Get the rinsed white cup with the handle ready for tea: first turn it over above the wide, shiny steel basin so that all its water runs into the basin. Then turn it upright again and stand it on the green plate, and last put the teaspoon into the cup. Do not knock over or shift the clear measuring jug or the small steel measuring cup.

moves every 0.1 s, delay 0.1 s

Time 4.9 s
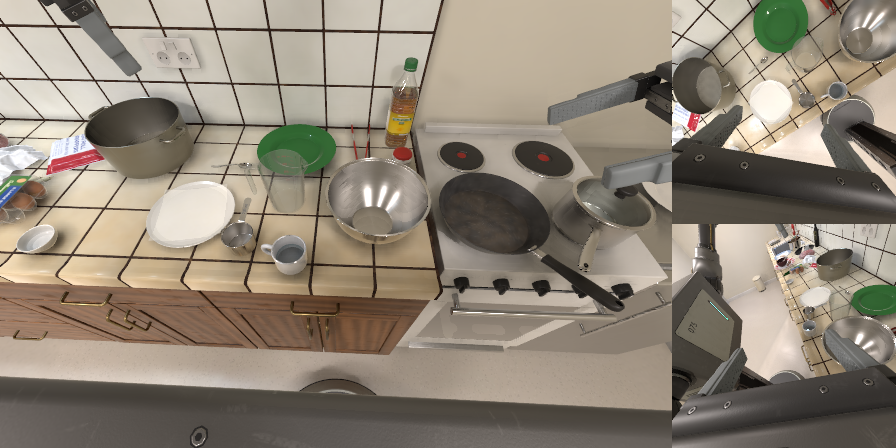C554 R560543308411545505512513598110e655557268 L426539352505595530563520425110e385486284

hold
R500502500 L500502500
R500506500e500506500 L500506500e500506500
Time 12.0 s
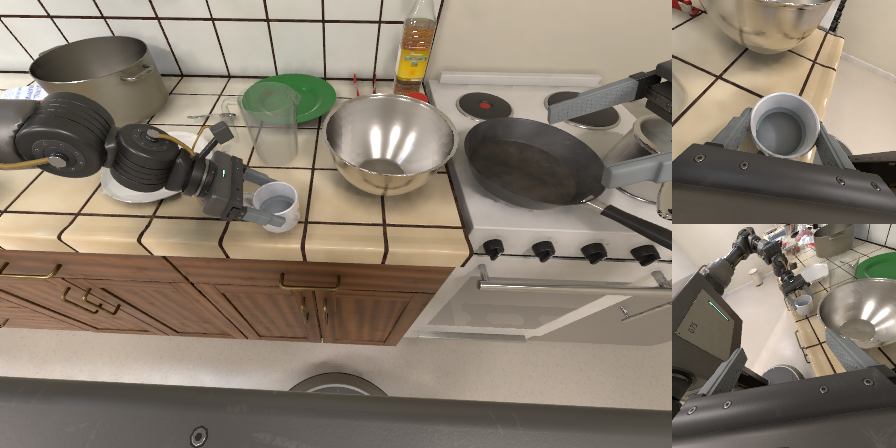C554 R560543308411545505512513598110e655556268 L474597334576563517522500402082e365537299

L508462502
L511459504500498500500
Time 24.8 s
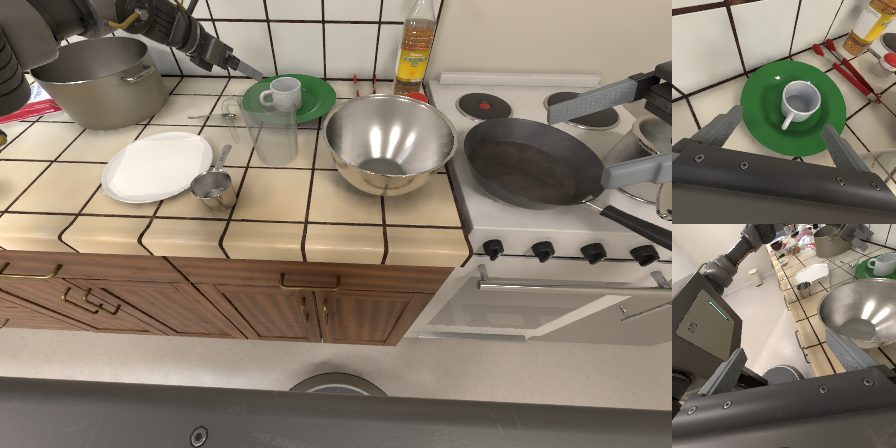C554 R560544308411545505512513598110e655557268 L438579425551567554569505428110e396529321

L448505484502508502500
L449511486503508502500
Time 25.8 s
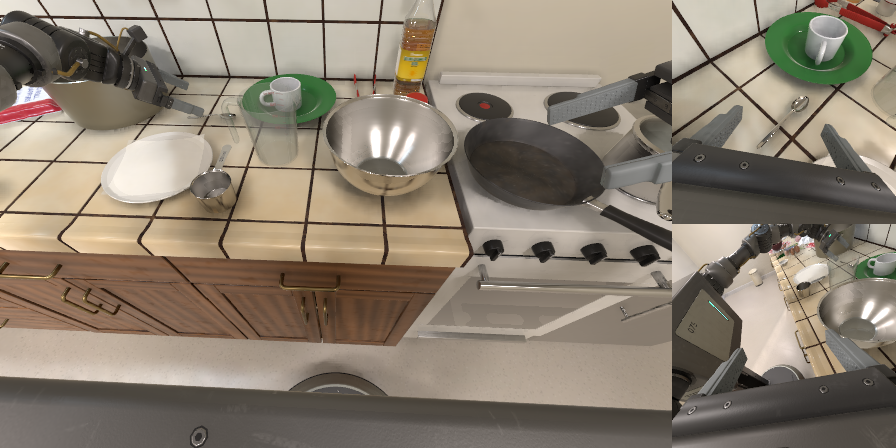C554 R560544308411545505512513598110e655557268 L408595418558566548554512417110e386541318

L500500500
hold
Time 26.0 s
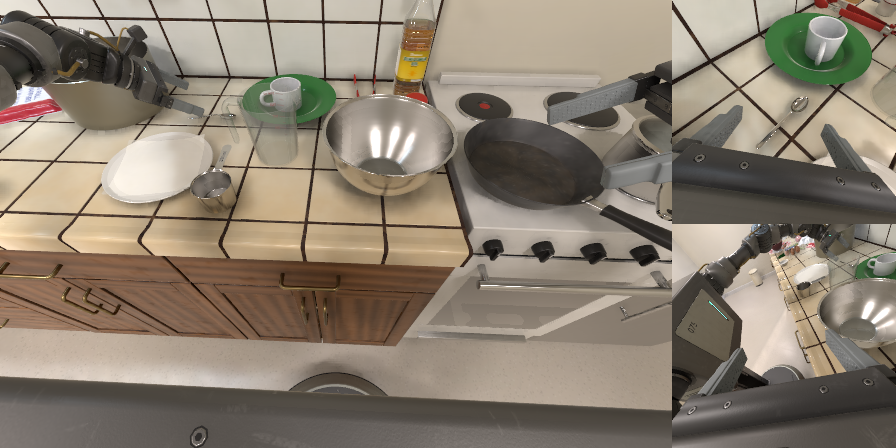C554 R560544308411545505512513598110e655557268 L408595418558566548554512417110e386541318

hold
L500500501
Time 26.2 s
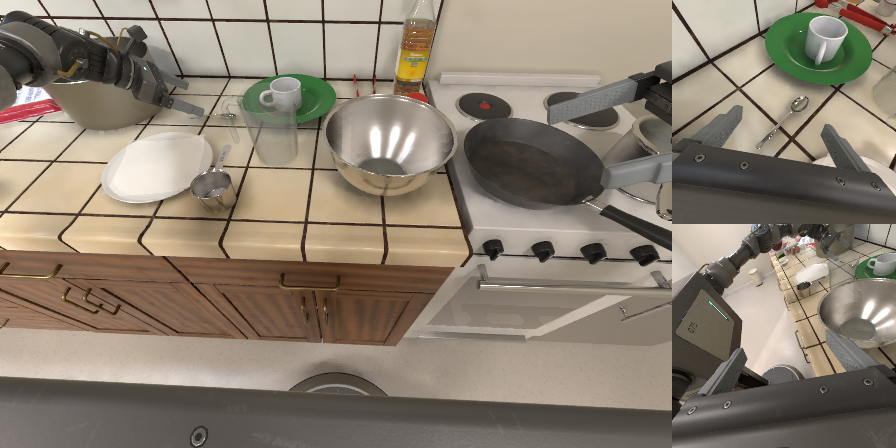C554 R560544308411545505512513598110e655557268 L408595418558566548554512417110e386541318

L500500501
hold
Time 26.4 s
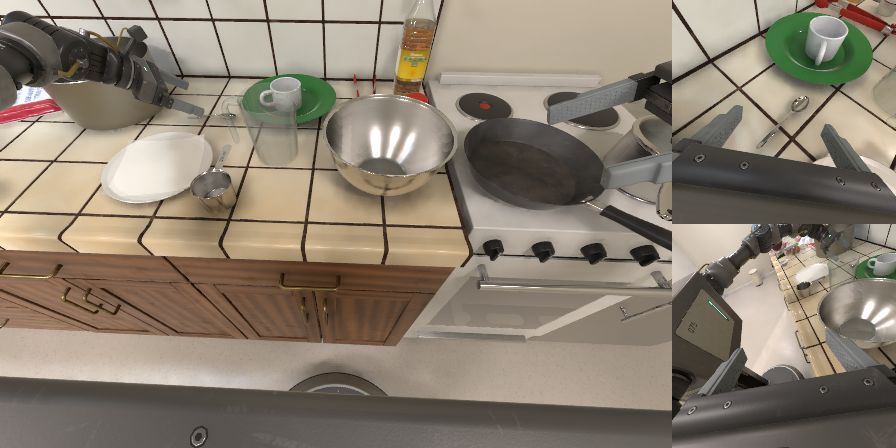C554 R560544308411545505512513598110e655557268 L408595418558566548554512417110e387541318

hold
hold
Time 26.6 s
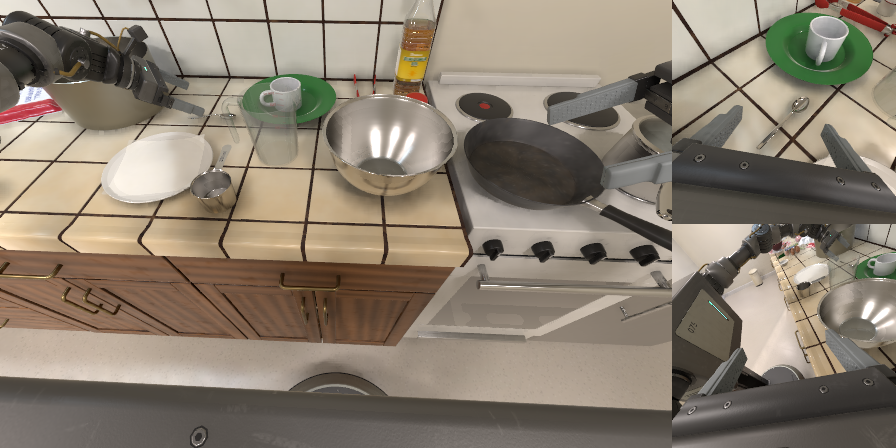C554 R560544308411545505512513598110e655557268 L408595419558566548554512417110e387541318

L502509503500501499460
L504517507500501499460
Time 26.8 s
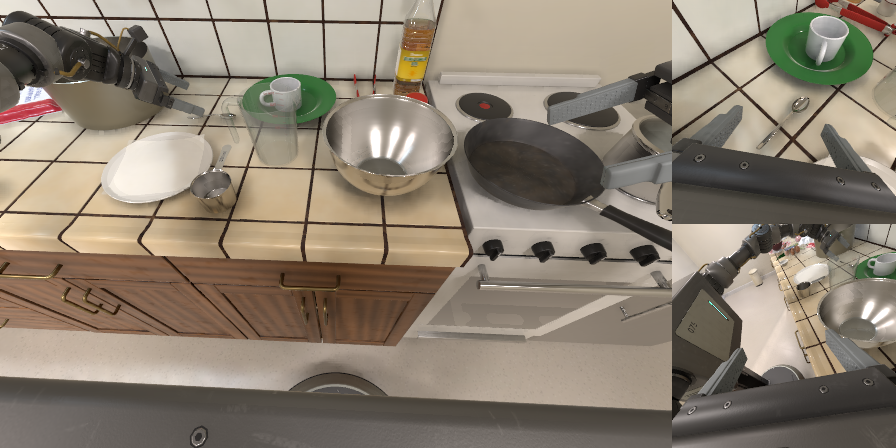C554 R560544308411545505512513598110e655557268 L408595419558566548554512417110e388542319

L506523509500500499460
L505520508500500499460
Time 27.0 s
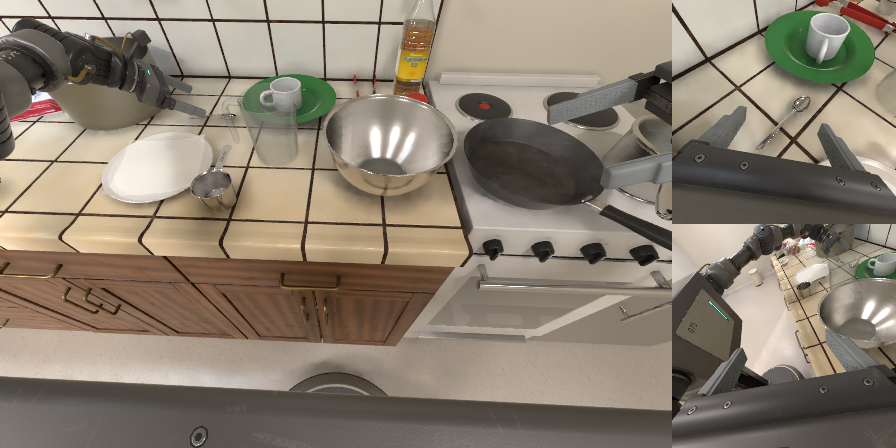C554 R560544308411545505512513598110e655557268 L409599420559566547553512416086e391547321

L503518505500500499460
L502515503500500499472
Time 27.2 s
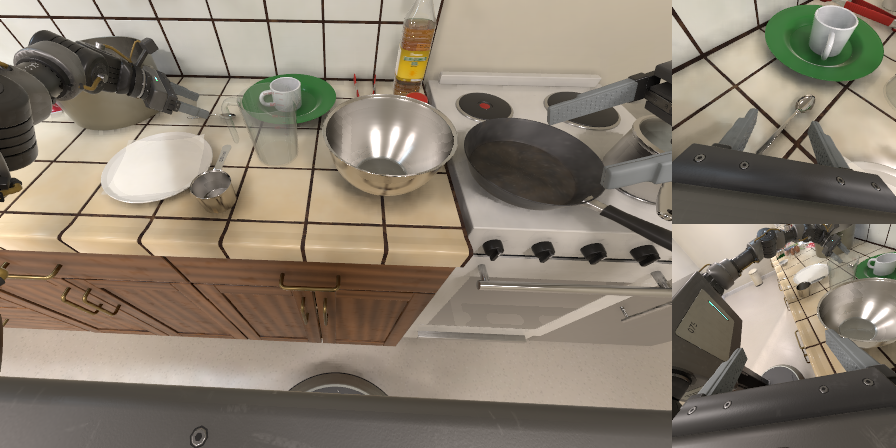C554 R560544308411545505512513598110e655557268 L410603421559565547553511416057e394550322

L502513502
L501511501
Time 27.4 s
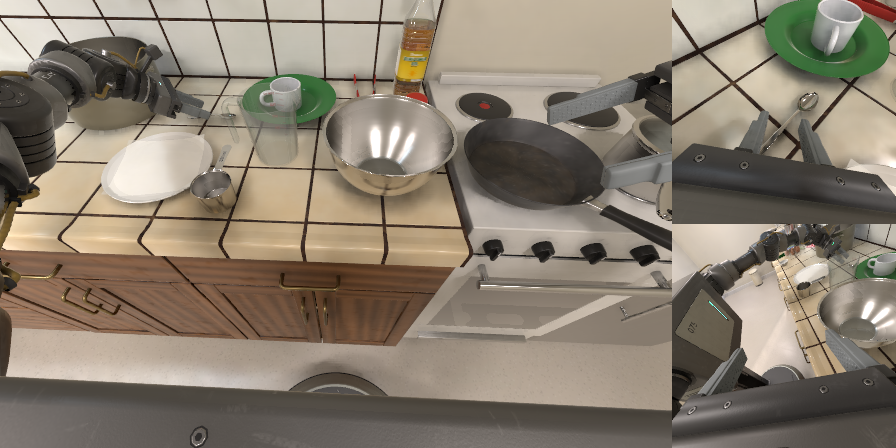C554 R560544308411545505512513598110e655557268 L410606422560565547554511416036e396553324

hold
hold
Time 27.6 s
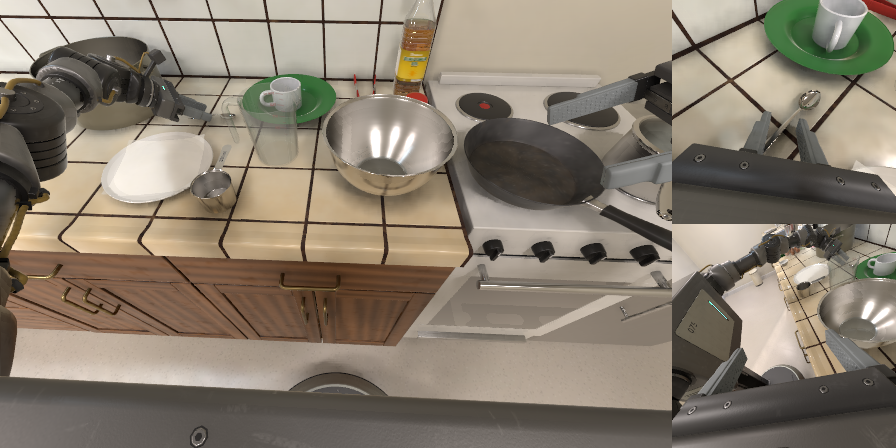C554 R560544308411545505512513598110e655557268 L410608422560565547554511416036e396554324

hold
hold
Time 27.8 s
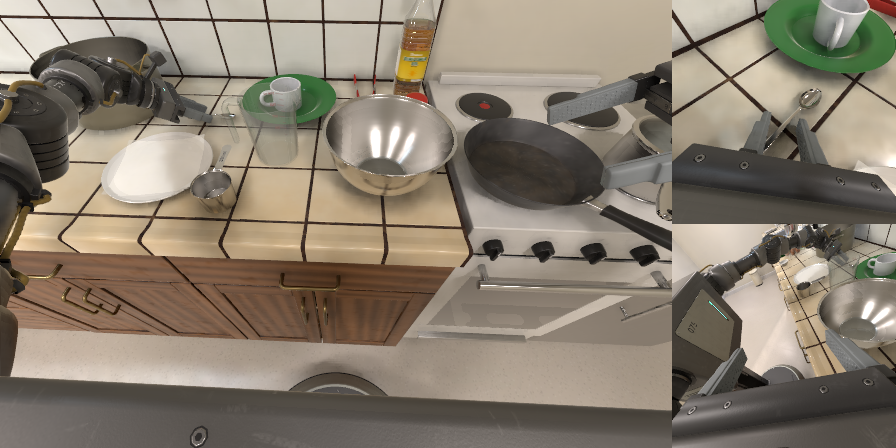C554 R560544308411545505512513598110e655557268 L410609422560565547554511416036e396555324

hold
hold
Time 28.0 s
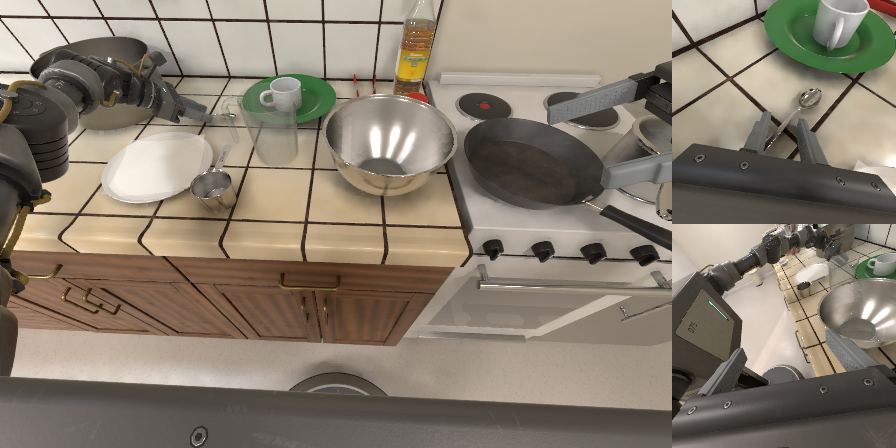C554 R560544308411545505512513598110e655557268 L410609422560565547554511416036e396554324

hold
L500499500500500500464
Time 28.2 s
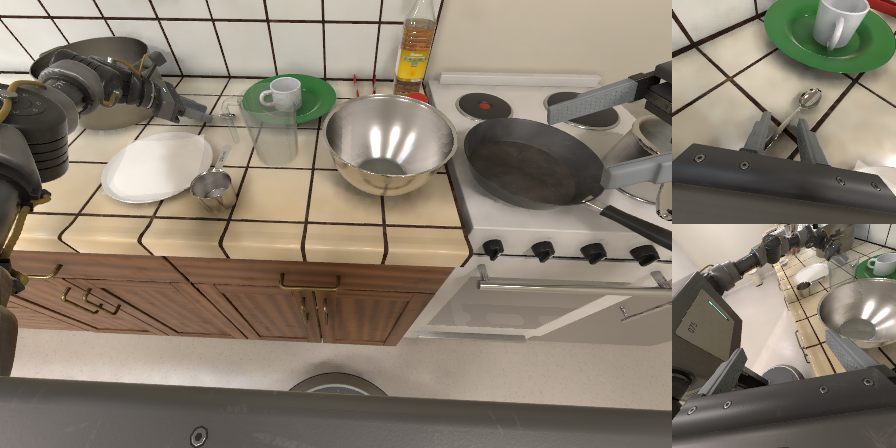C554 R560544308411545505512513598110e655557268 L410609422560565547554511416036e396554324

hold
hold
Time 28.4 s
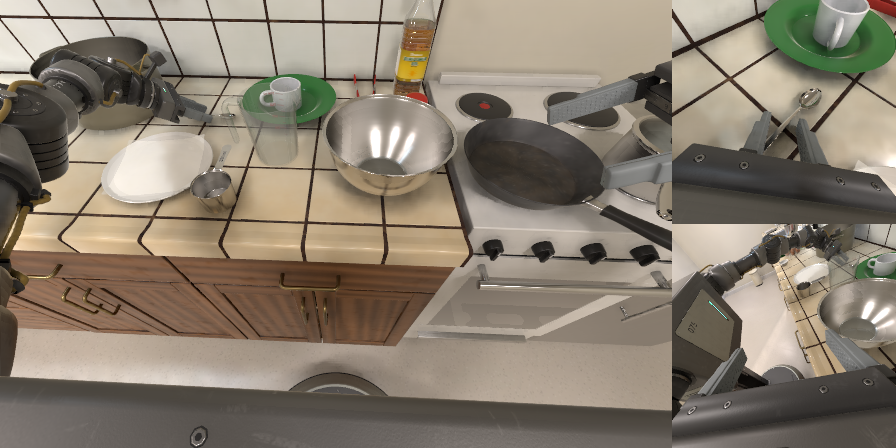C554 R560544308411545505512513598110e655557268 L410608422560565547554511416032e396554324

hold
hold
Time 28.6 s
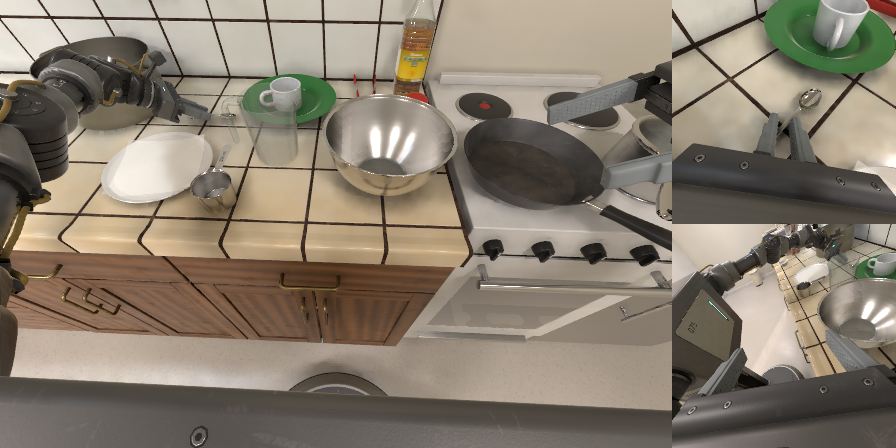C554 R560544308411545505512513598110e655557268 L410608422560565547554511416004e396554324

hold
hold
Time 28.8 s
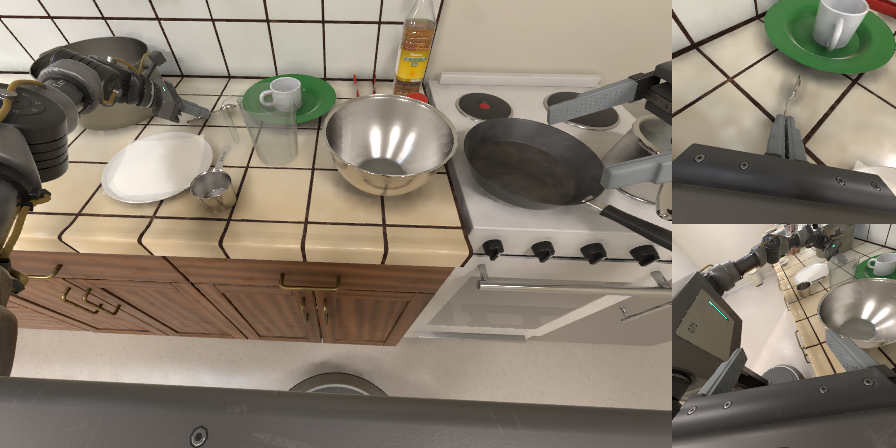C554 R560544308411545505512513598110e655557268 L410608422560565547554511416002e396554324

hold
L501494502508500500500
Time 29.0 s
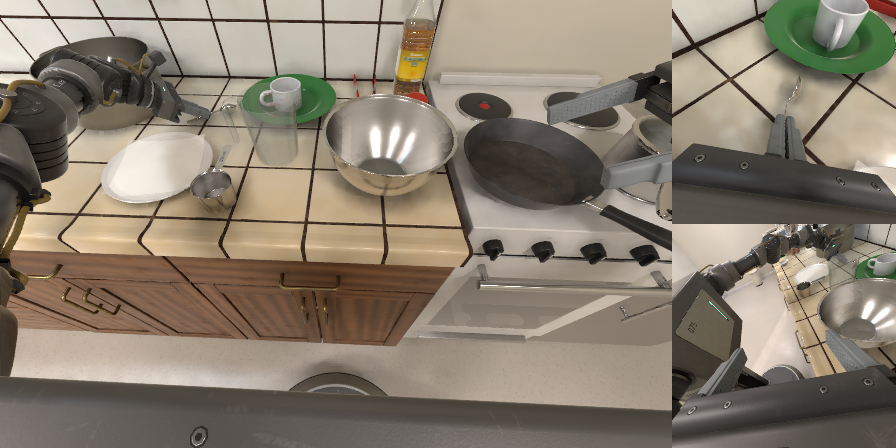C554 R560544308411545505512513598110e655557268 L410608422560565547554511416002e396554324

L502485505516499500500
L503475505521498500500
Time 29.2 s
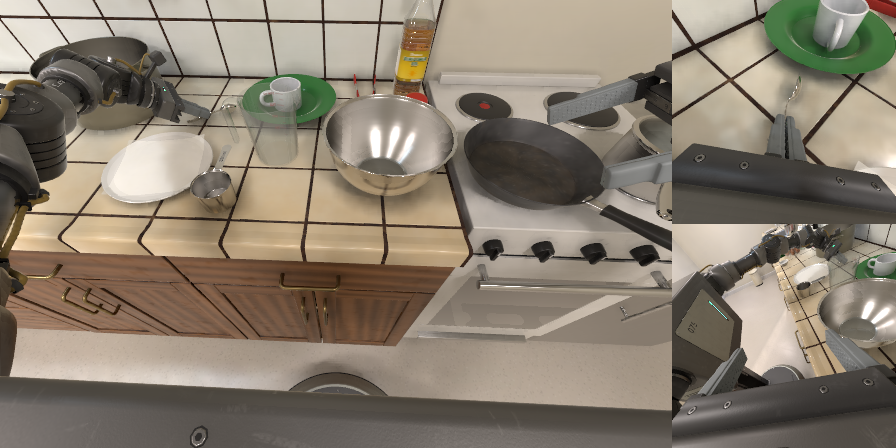C554 R560544308411544505512513598110e655557268 L410607423560562551554516417002e389552320

L506470503521498501500
L510469502520497502500
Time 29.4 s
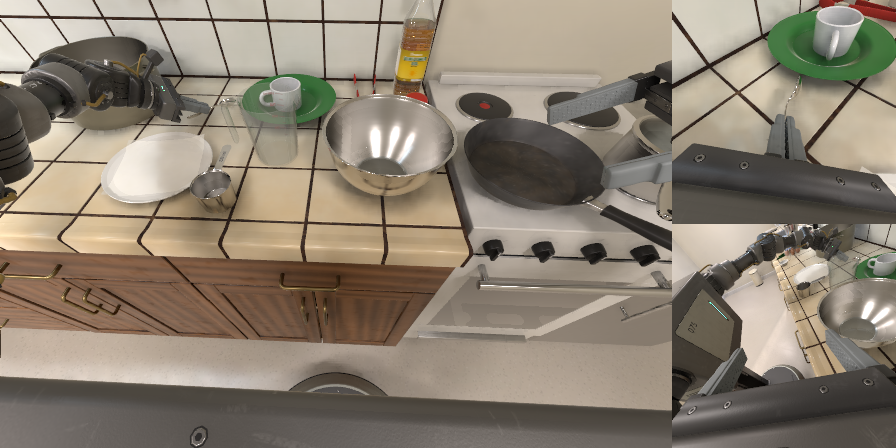C554 R560543308411545505512513598110e655557268 L412602424558554560555528421002e382550315

L512471503520497504500
L512474504519496507500
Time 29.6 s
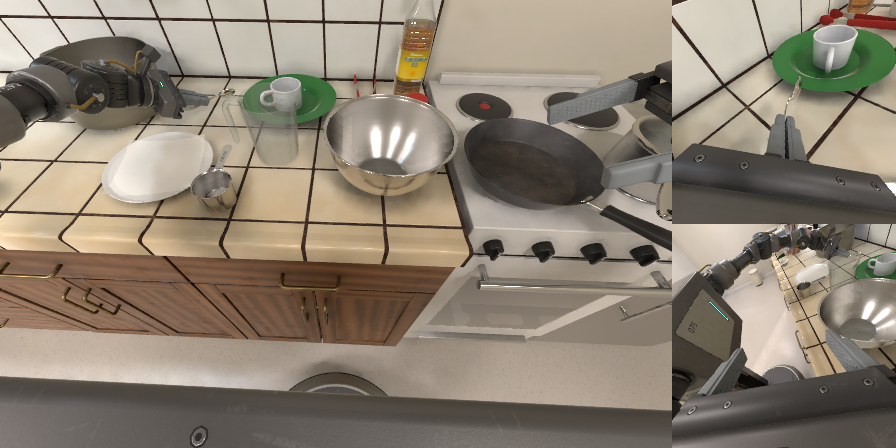C554 R560543308411545505512513598110e655557268 L414596425556547568556540427002e377548312

L512478504518495509500
L514479504516494511500e495487494
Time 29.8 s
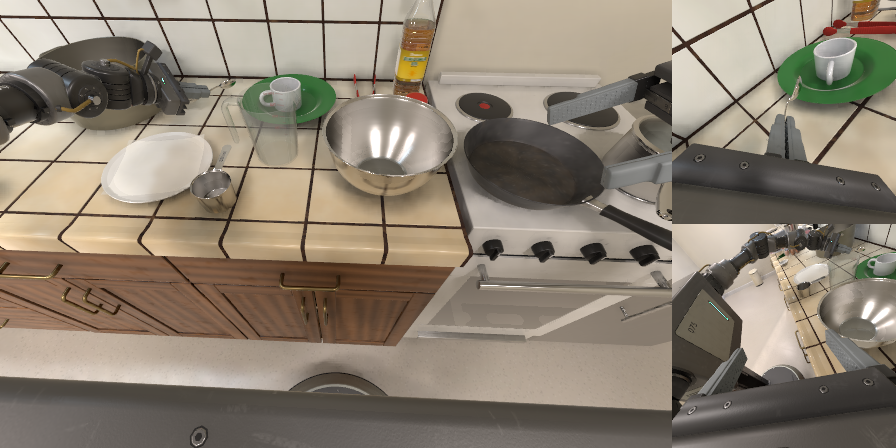C554 R560544308411545505512513598110e655557268 L416591425551541576555552435002e375547310

L515480503515494512500
L517479504513495514500
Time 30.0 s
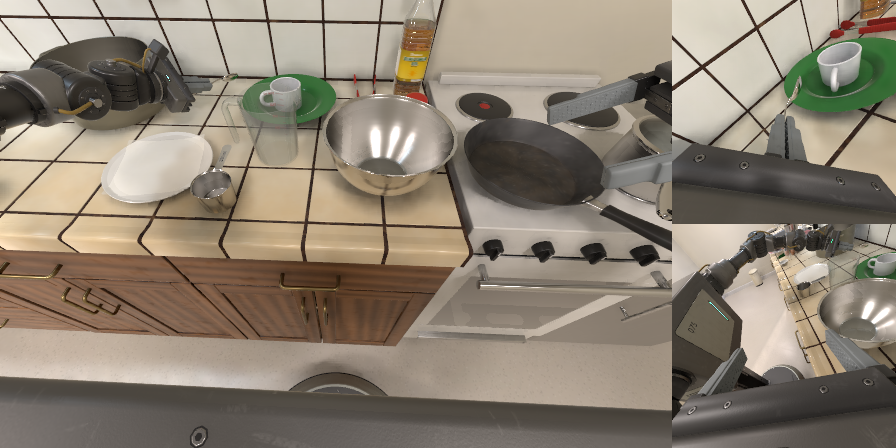C554 R560543308411545505512513598110e655557268 L419587426545536582553563443002e375544309

L517480504512495515500
L518479504510495517500
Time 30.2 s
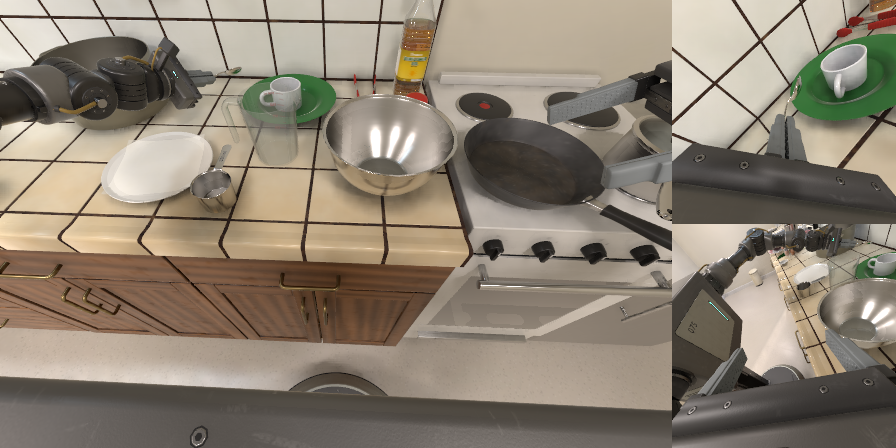C554 R560543308411545505512513598110e655557268 L422583427538532586548573451002e375541310

L518482504507494518500
L520481505505495519500
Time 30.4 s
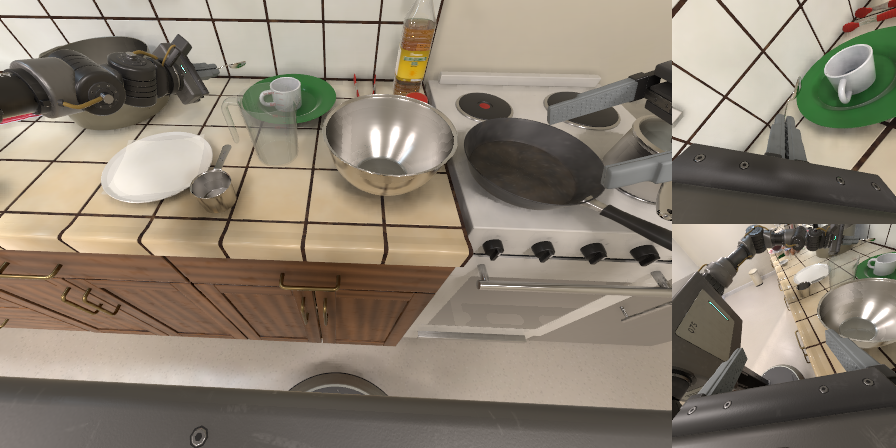C554 R560543308411545505512513598110e655557268 L425579428531531590541581458002e378538312

L521482505503495519500
L521483504501496520500
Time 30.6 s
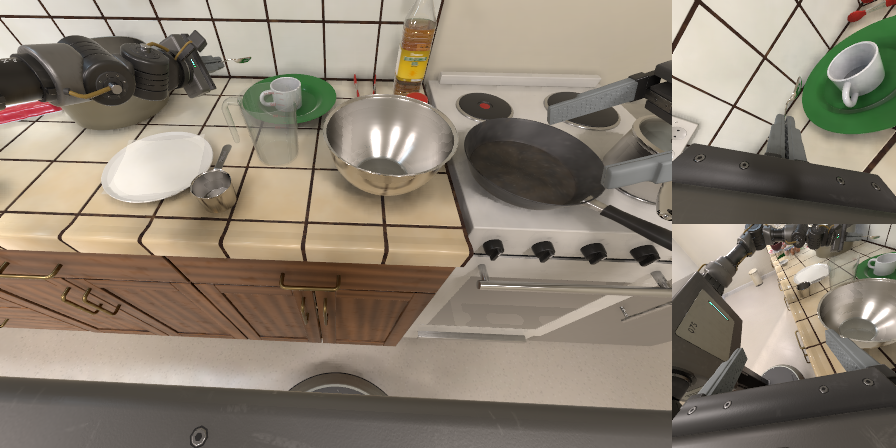C554 R560543308411545505512513598110e655557268 L429575429524532592531587462002e382533314

L521485504499497520500
L521487504496498520500
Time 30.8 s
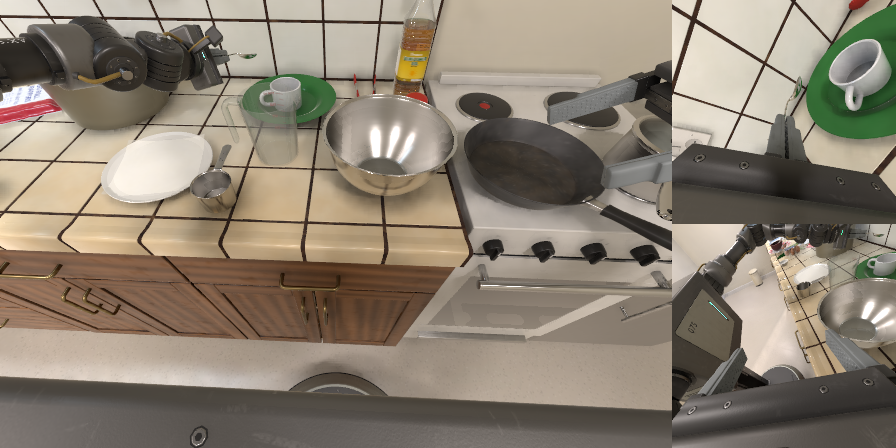C554 R560543308411545505512513598110e655557268 L434572430517534592519591463002e388528316

L521489504494499519500
L521491504492501519500
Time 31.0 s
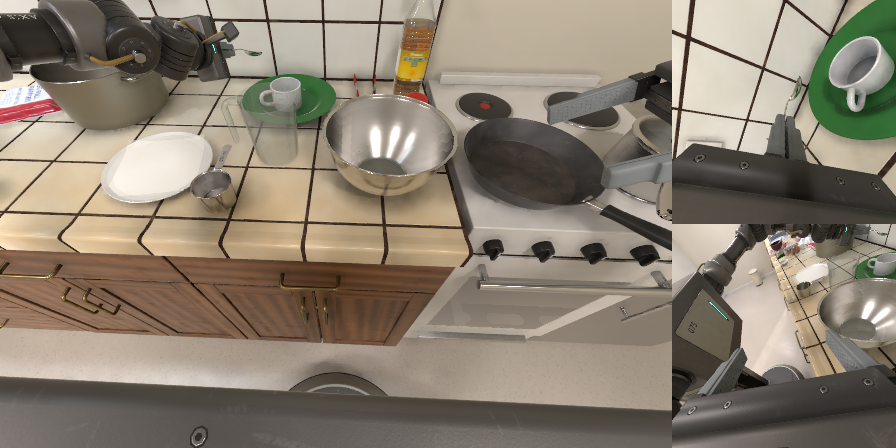C554 R560543308411545505512513598110e655557268 L438570431511539591507591460002e395523319

L520492503491502518500
L519496502489504517500
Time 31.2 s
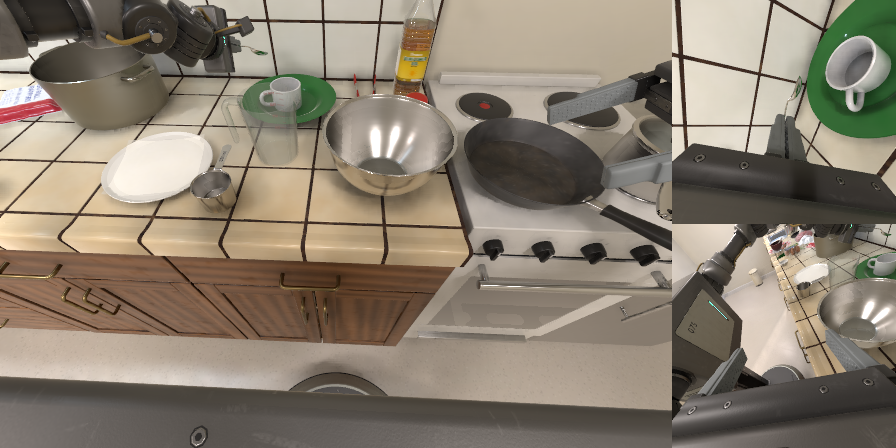C554 R560543308411545505512513598110e655557268 L442568432507545589495589455002e403519321

L518500502487505515500
L515506502486506514500
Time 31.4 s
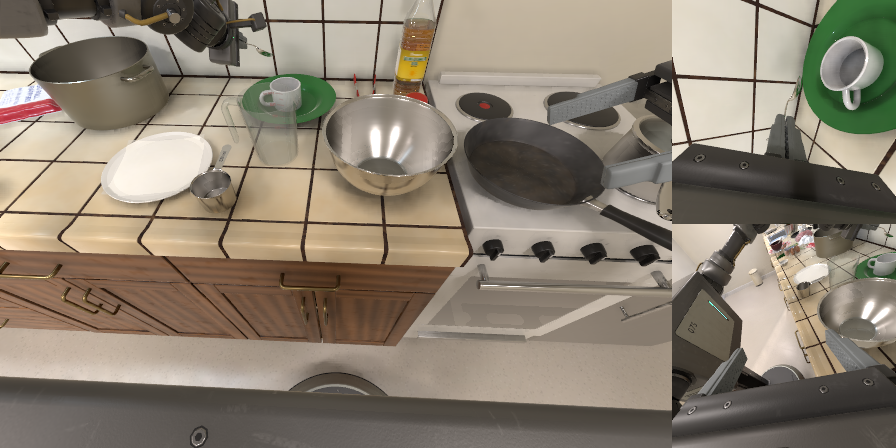C554 R560543308411545505512513598110e655557268 L446568432504553585484584448002e411516323

L514511502486507513500
L513516501485508512500
